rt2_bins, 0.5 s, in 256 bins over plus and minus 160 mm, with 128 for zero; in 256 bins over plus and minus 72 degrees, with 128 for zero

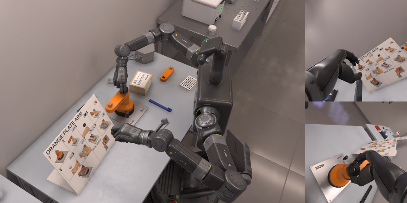R 485 -105 187, 0 -1 -100, -12 99 -1, 39, tips 13 19 124, 24 74 126, 6 72 125, -10 40 61, -21 40 56. L 401 369 372, 51 -14 -85, -82 22 -53, 30, tips 15 -24 124, 24 -69 126, 6 -69 125, -10 -40 66, -22 -40 59. Base. Camera 222 1128 1423, 5 -69 -73, -99 -14 7

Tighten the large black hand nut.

0 128 128 128 128 128 53 190 129 128 127 128 128 128 128 128 128 128 128 126 127 128 126 128 128 128 128 128 128 176 128 128 128 128 128 128 128 128 128 128 128 128 128 128 128 128 128 128
